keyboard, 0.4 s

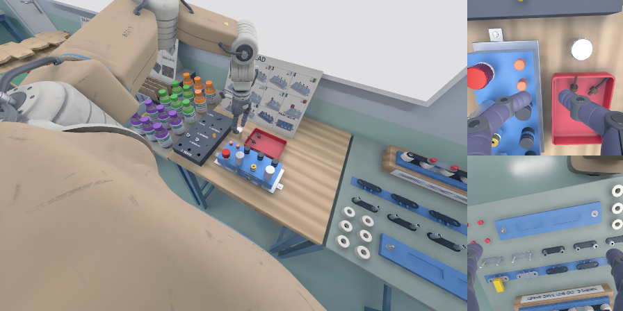R 613 304 -61, 0 100 0, -72 0 70, 126, tips 0 -74 146, 0 74 147. L 25 482 473, 0 100 0, 51 0 86, 28, tips 0 22 146, 0 -22 147. Base. Head 44 55. Camera 580, 0 82 57, 100 0 0

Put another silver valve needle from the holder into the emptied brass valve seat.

L> a67 r2 w4
